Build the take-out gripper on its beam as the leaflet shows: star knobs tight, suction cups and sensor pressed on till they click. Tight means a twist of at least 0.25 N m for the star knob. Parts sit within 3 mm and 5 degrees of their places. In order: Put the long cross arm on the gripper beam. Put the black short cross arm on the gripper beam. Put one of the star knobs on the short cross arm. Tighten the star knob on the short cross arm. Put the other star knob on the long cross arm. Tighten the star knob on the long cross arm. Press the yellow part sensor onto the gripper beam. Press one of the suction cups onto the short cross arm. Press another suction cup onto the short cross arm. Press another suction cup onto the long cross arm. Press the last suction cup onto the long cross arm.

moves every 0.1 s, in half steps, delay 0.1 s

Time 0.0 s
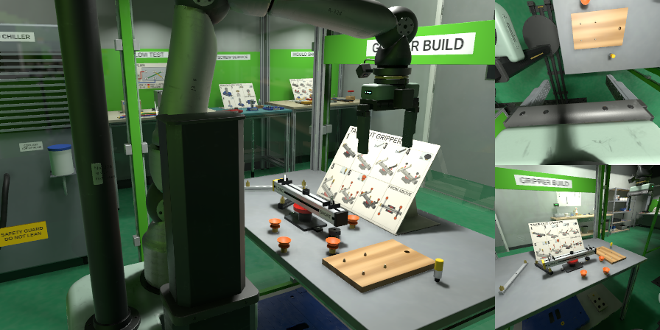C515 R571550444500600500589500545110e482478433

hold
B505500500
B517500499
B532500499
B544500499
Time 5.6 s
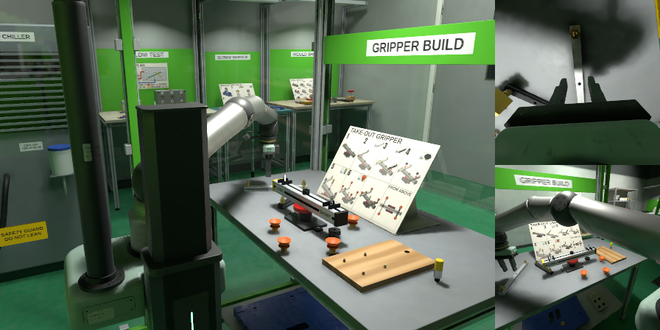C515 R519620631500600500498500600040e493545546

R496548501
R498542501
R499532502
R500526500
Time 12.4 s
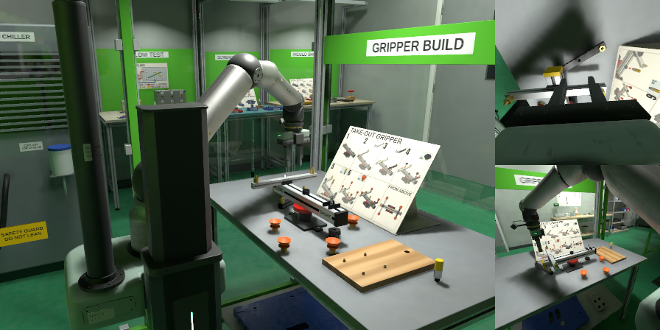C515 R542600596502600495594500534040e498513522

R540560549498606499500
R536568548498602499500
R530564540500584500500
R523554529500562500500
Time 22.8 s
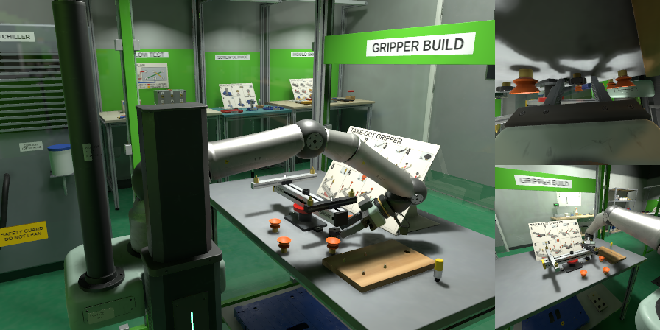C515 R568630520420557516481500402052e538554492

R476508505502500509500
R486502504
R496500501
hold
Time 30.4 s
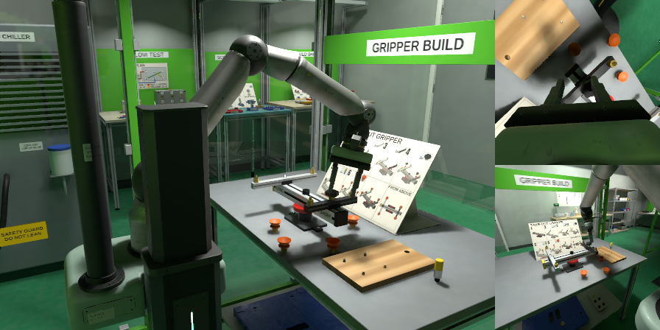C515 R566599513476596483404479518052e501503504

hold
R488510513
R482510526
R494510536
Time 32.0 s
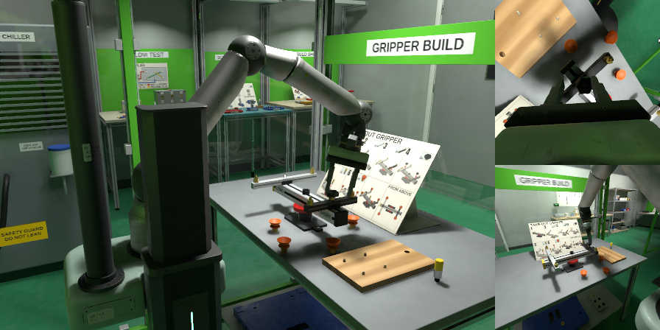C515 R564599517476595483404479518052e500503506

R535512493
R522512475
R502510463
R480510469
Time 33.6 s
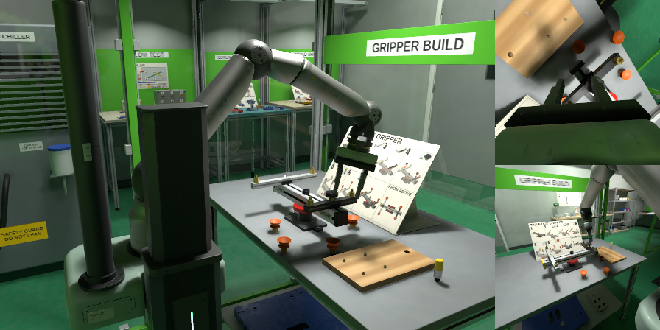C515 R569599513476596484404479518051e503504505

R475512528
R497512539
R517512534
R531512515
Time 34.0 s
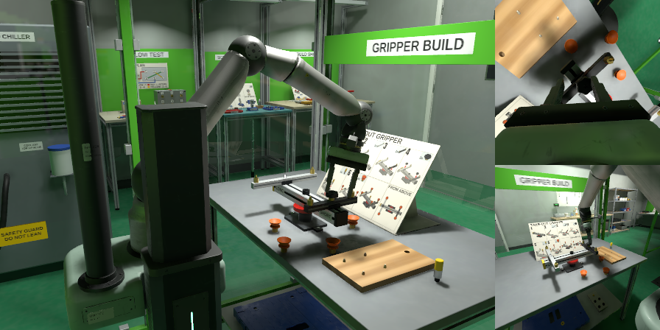C515 R565599517476595483404479518052e501503506

R533512493
R522512473
R504510464
R482510470
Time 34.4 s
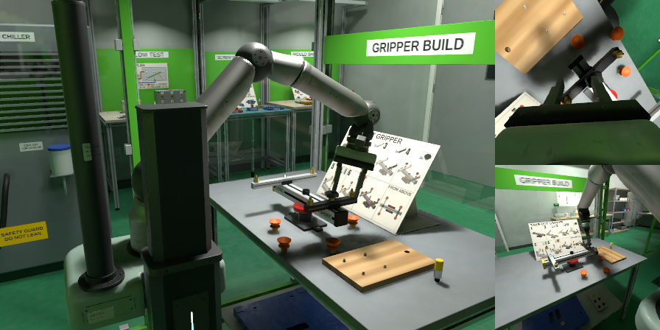C515 R570600516475595483404478518052e504507507

R465510484e476476489
R464510509e478484498
R475512528e487496511
R497512539
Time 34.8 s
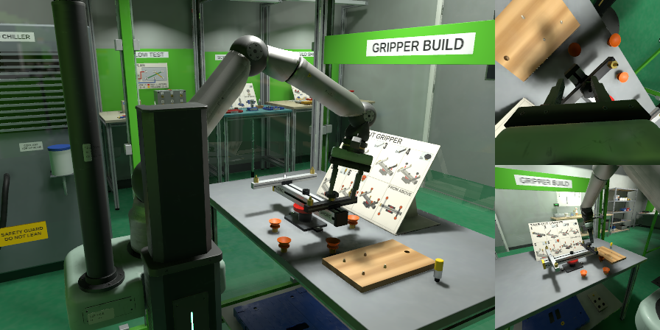C515 R565600513476596483404479519052e501503504

R517512534
R532512513
R535512493
R522512473
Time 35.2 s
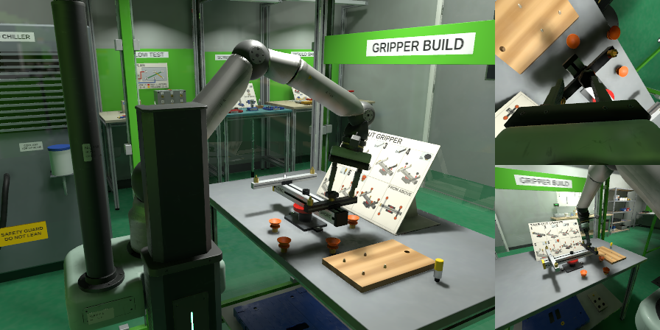C515 R567600519475595483404478518052e503506507

R504510464
R482510468
R465510484
R464510509
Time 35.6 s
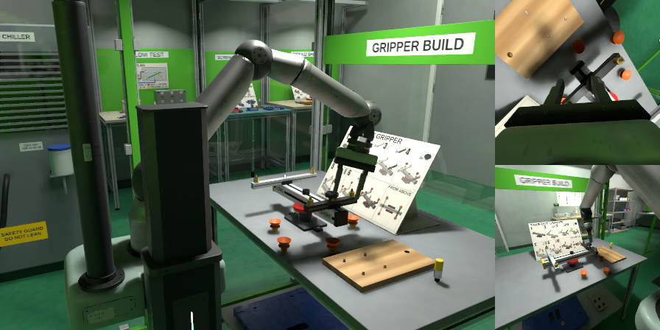C515 R569600513476596484404479518051e503505505

R475510528
R498510537
R517510534
R530510517
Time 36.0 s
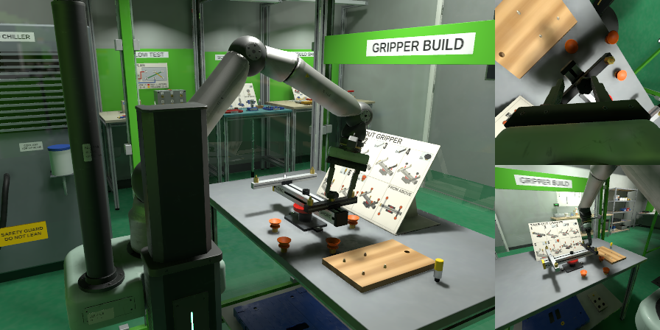C515 R565600516476596483404479518052e501503506

R536508498
R525496486
R503482482
R460480493
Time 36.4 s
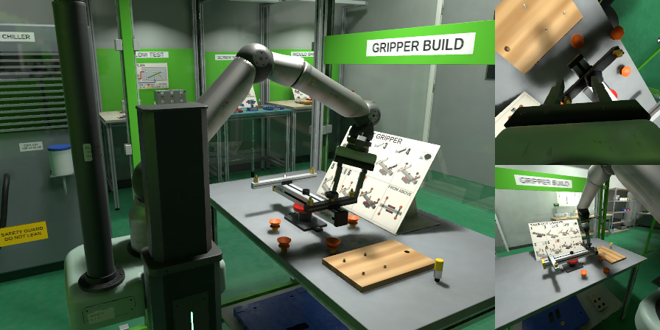C515 R570600517475595483404478518052e505507507

R436490507e451456488
R452498507
hold
R500500500
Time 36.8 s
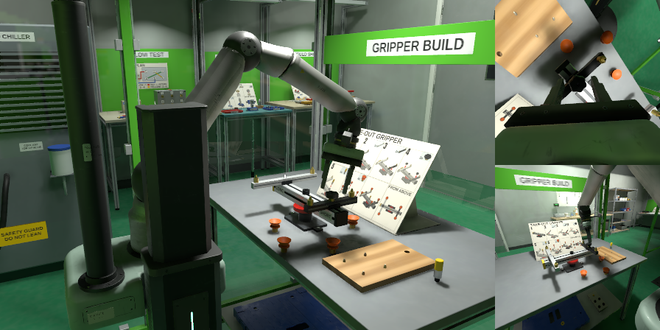C515 R561597517477596483404480518052e497500505

hold
R500502500501504498500
R501514504508518486500
R501524511516530471500
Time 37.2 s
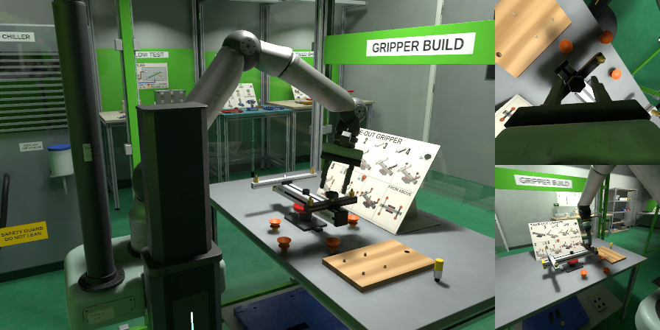C515 R561597517477596483404480519052e497500505

R501524511518534466500
R504522509515534469500
R503514505509520482500
R501504502504506495460
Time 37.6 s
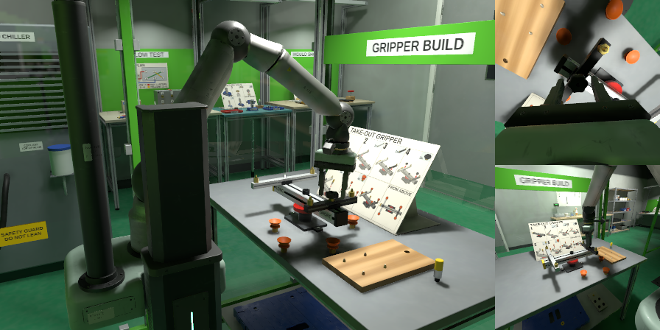C515 R561602519497600499409498542052e489494502

R500500500501500498460
R501500498500500500466
R501500498
R501500498498508499500
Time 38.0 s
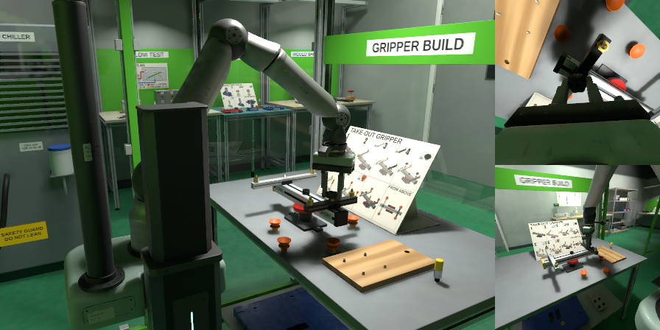C515 R561603519500600500410500544033e489493501

R501500498498548499500
R501500498500582500500
R501500498500562500500
hold
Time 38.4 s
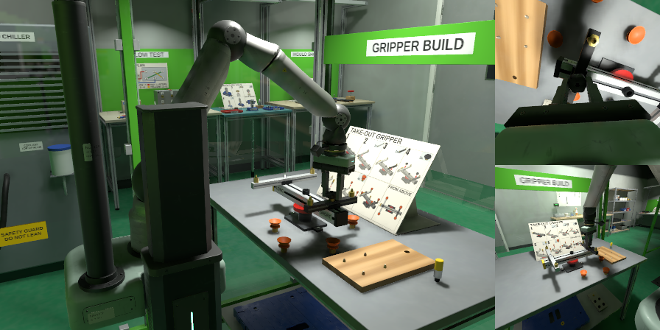C515 R561603519500600500429500570033e487494504

hold
hold
R500500500500506500519
hold
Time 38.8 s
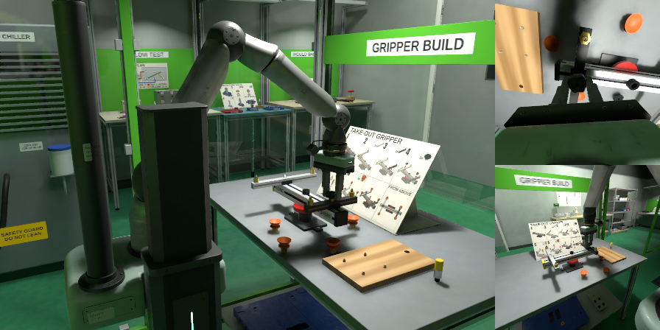C515 R561603519500600500435500576033e487494505

R500500500
hold
hold
hold
R500476500e493490488
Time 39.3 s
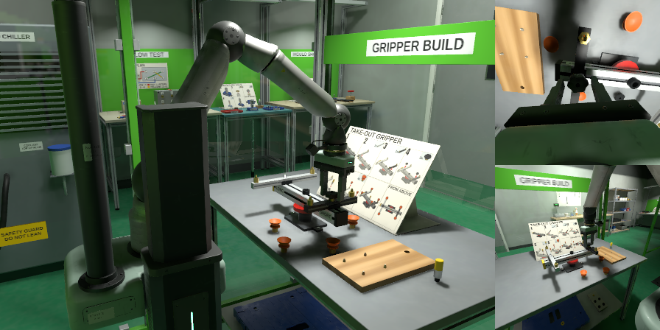C515 R561603519500600500437500578052e487494505

R501454504500494500500e485484481
R501454525500464500500e489490488
R504470553498430499500e501500498
R506492566498412499500
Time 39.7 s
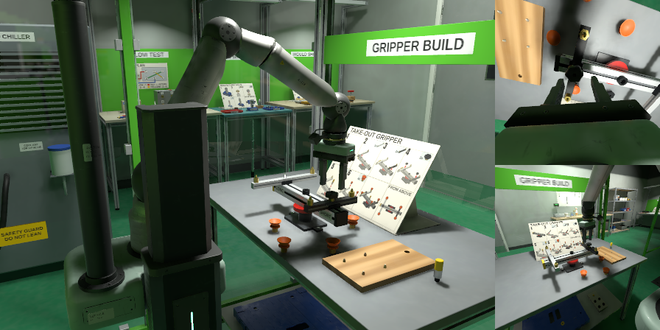C515 R561595523500600500423500564052e485492502

R505510570500406500500
R506520573500404500500
R506524573500402500500
R506530573500402500500
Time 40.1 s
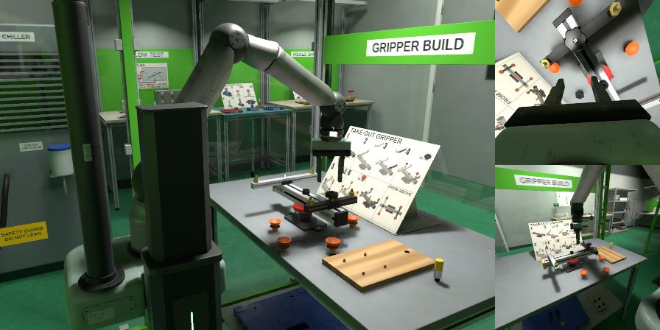C515 R563597539500600499400500496052e489495505

R506536573502402501500
R506542574502402501500e541538518
R506548573500402500500e544544521
R504556572500404500500e543550525
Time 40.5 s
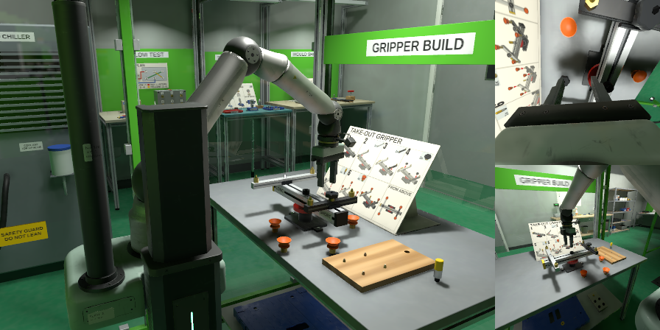C515 R564605556500600500431500427052e497503510

R505560570500408500500
R505554555500426500500
R504542538502446501500
R500522521502470501500
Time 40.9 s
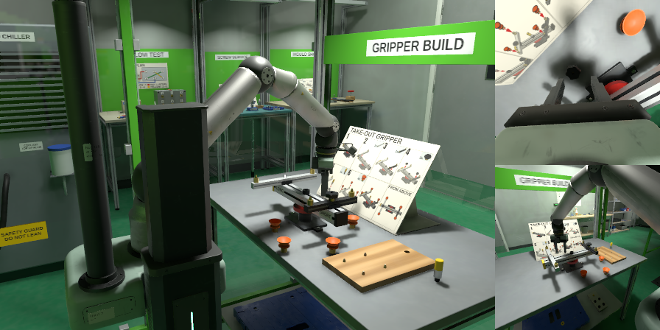C515 R565619570500600500492499400052e507517517

R500506506
hold
hold
R500522500501502498500
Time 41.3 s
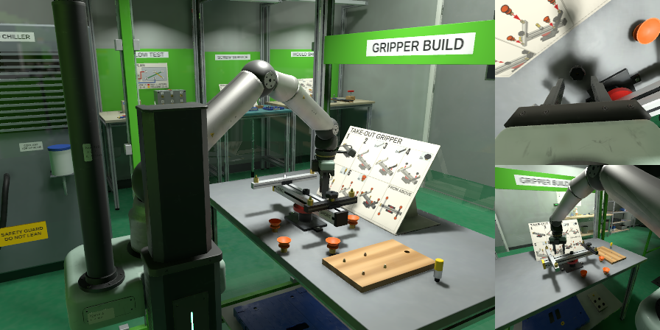C515 R565619571500600500496500400052e507517517

R500544500
R500550500
R500542500
R500534500
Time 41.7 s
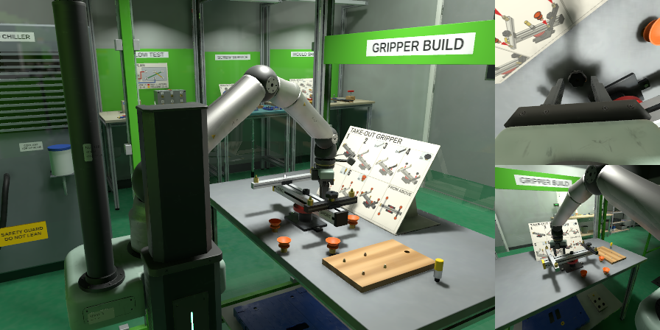C515 R565628571500600500495500400052e509521519

R500528500
R500516500
hold
hold
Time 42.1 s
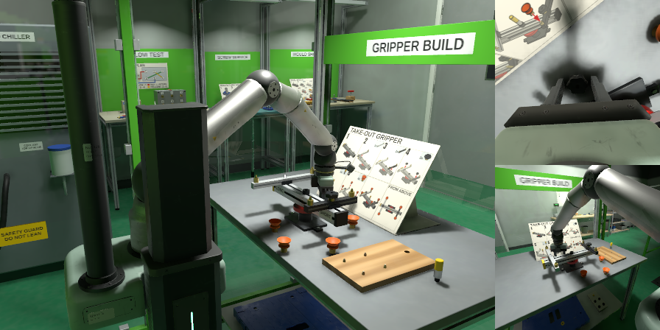C515 R565633571500600500495500400052e510524520

R500498500500502500460
R500500500500502500460
R500500500500500500460
R500500500500500500490
R500500500500500500490
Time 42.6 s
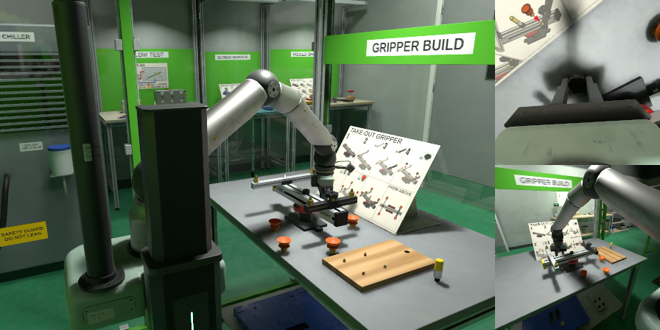C515 R565633571500600500495500400033e510524520

R500500500500500500490
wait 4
R498478499500498500500
R496452499500496500500
R489428501500490500500
R482412505500482500500
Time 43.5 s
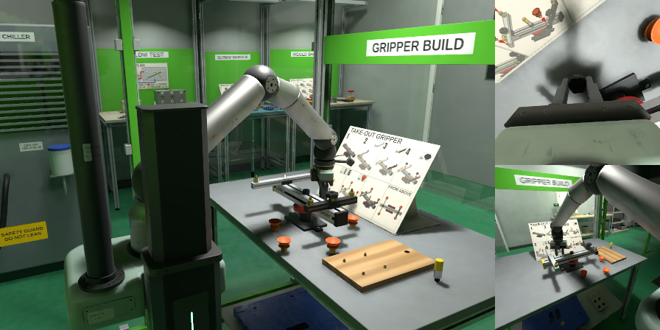C515 R565626571501600500497500400033e508521519

R469404506500474500500e473448471
R457406506499464502500
R441418510499446502500
R423434515499430502500
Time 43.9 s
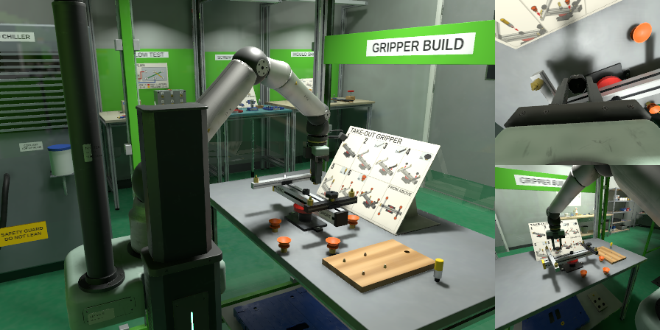C515 R557605573500600501522500402033e502509513

R412454516498420499500
R410474516498418499500
R423492513499432502500
R445504509499452502500
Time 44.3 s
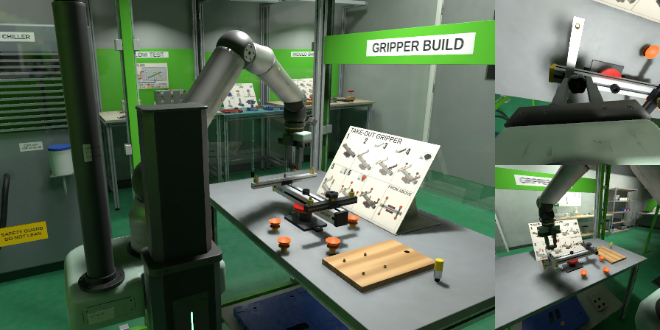C515 R537596576500600500573500432033e493499508

R473504507500474500500
hold
R500500500
hold
R500502500
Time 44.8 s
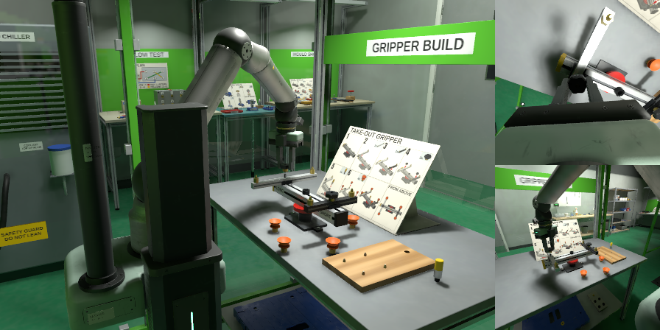C515 R532597577500600500584500445033e491498507

R500508500502500501500
R499516502502500499500
R499518502
R498518499
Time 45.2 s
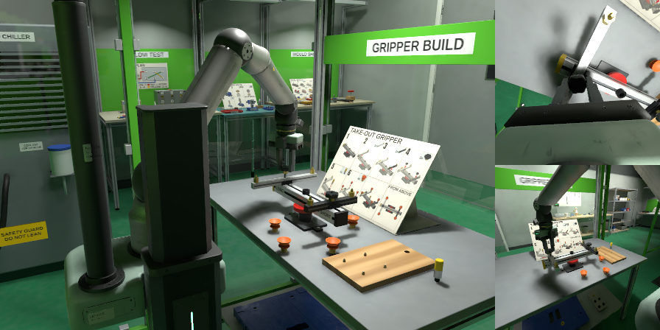C515 R532599578501600501584500445033e491498508

R501516498
R500512500e509504498
hold
hold
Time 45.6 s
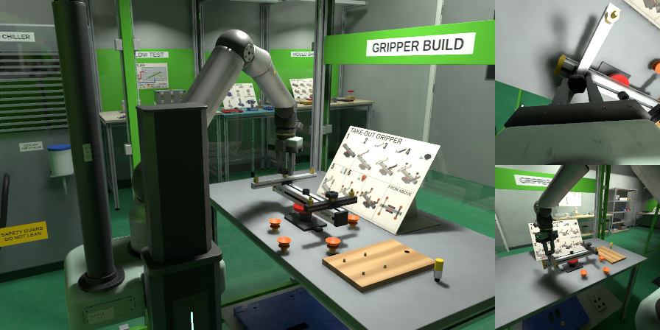C515 R532602578501600501584500445033e492499508

R501504498500548500500
R501504498500596500500
R501504498500612500500
R501504498500614500500
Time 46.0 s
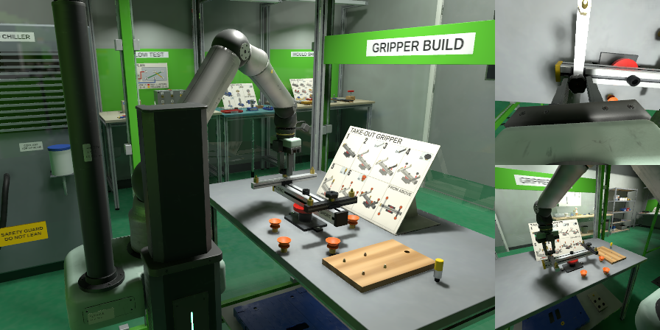C515 R532602577501600501550500413033e490499510

R500504500501614498500e478498519
R500504500501614498500
R500504500500614500500
R500504500500614500500
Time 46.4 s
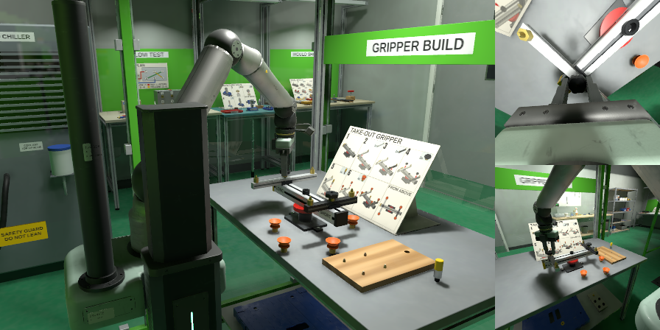C515 R532602577501600499466500406033e484498514

R498504499501614498500
R500504500498606499519
R500504500498566499500
R500502500501522498500
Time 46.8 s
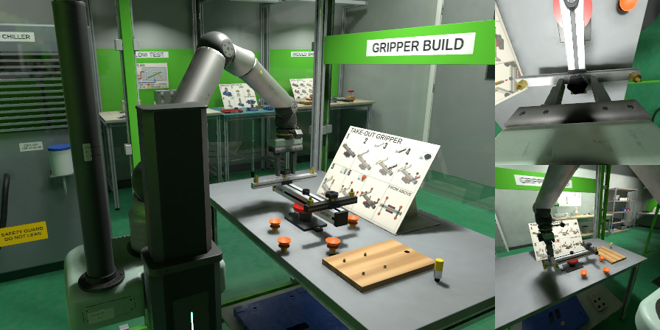C515 R532602577500600498409499459052e479499519

hold
R500496500499500496500
R503486497493500481500
R503474490488498468500e454484499
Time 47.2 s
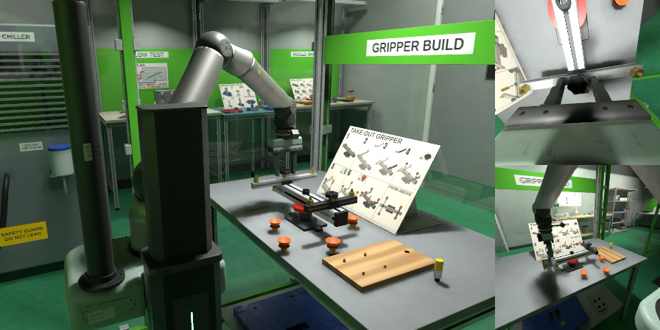C515 R532602577504600497407503463052e478499520

R492474491487496467500
R483482493489496472500
R475494499494498484500
R473506501
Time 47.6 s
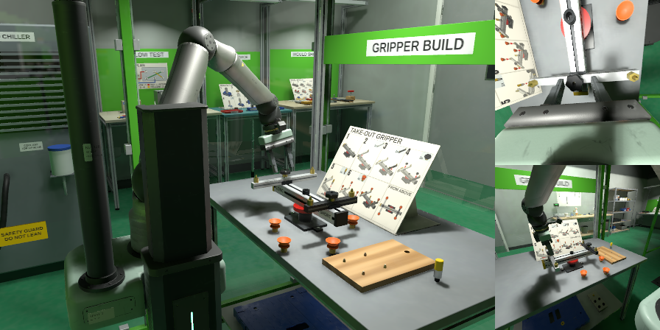C515 R530597575526596490411520460052e467496520

R484516499498500499500
R494518498
R498514499
hold
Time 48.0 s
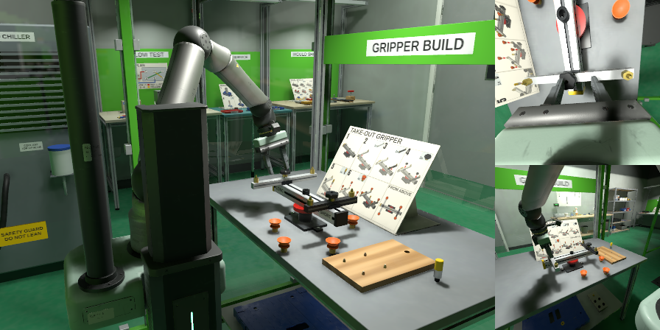C515 R527599575528596489411521460052e464495521

hold
R514512494
R527512487
R518512472
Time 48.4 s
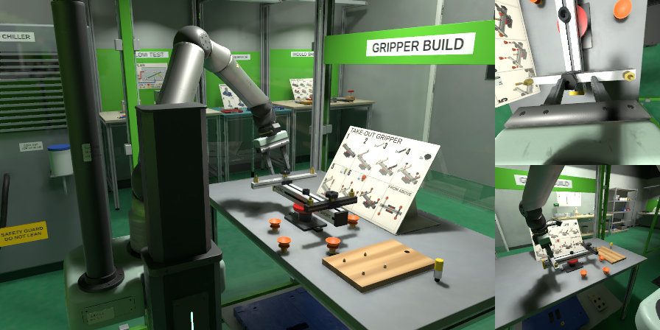C515 R528599575528595490411522460051e464495521

R500514463
R478512469
R463512485
R464512510
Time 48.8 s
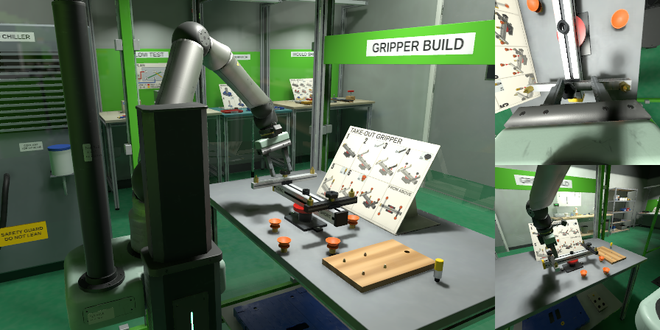C515 R527599570528595490411522460052e464493518

R477512529
R500512535
R521512529
R533514509
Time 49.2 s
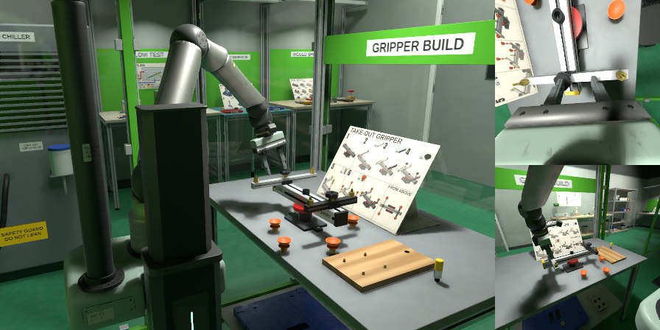C515 R525599575528595489411522460051e462494520

R533514487
R520514468
R499512460
R476512468
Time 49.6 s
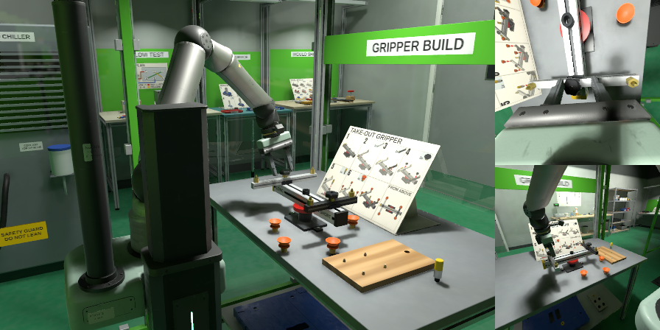C515 R530599572528595490411522460052e464495520

R462512487e492492491
R466512511e496502505
R477514529e501512519
R498512535
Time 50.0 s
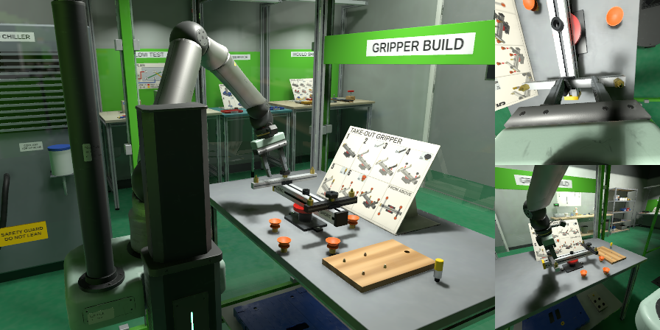C515 R525599571528595489411522460052e462493518

R518512530
R531514509
R532514488
R519514470
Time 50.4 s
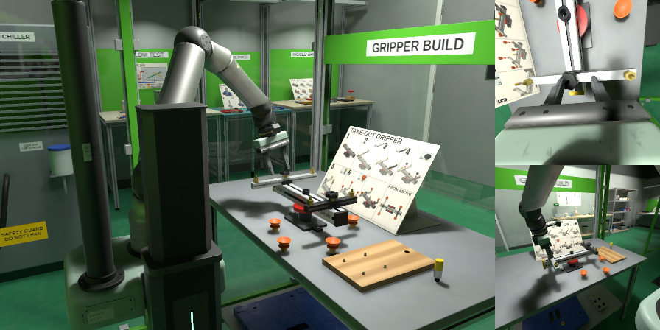C515 R528599575528595489411522460052e464496521

R501514461
R478512467
R463512485
R464514510
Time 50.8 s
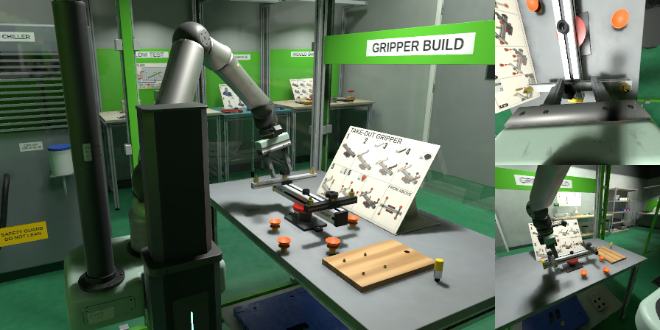C515 R528599570528595490411522460052e464493518

R475514528
R498512535
R520512531
R533514509
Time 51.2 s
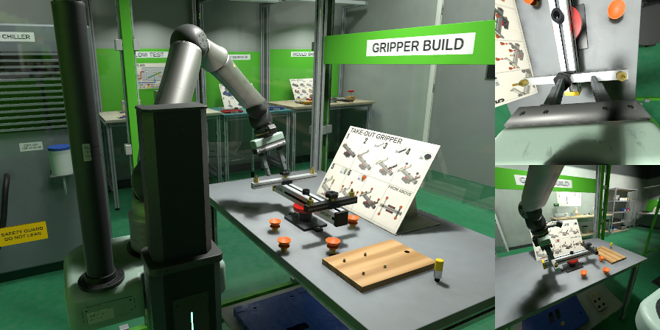C515 R525599575528595489411522460051e462494520

R533514487
R520514468
R499514460
R476514468
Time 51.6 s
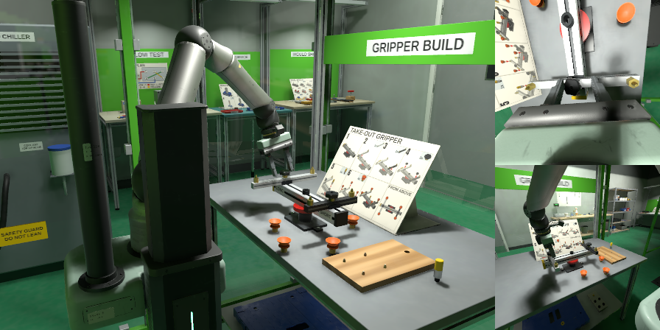C515 R530600572528595490411522460052e465495520

R463512485
R464514510
R477514531e503512518
R498514537e516520523
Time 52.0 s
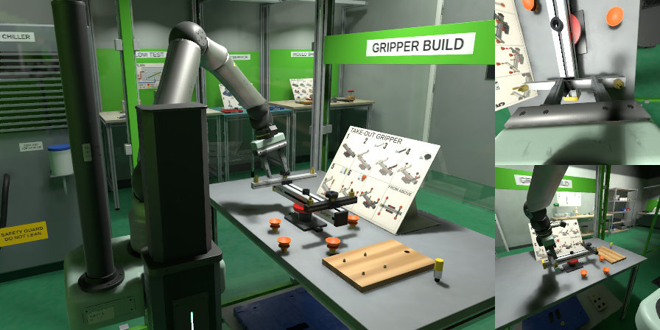C515 R524600571529595489411522460052e462493518

R521514529
R533514507
R533514487
R517514470
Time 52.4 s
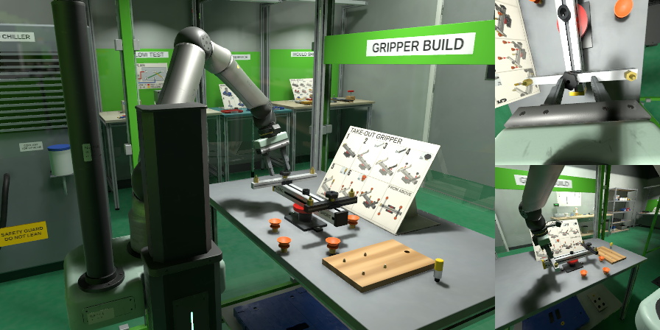C515 R528600575528595490411522460052e464496521

R499514460
R478512469
R463512485
R464514510
